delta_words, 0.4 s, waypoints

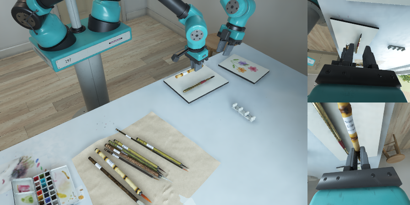R 188 624 874, 14 99 9, -56 0 83, 12. L 304 566 907, -27 95 -19, 58 0 -82, 26. Camera 1445, -1 70 72, 100 1 0

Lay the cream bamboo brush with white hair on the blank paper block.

R right 4 down 21 away 6 ccw 1 close 11 L right 0
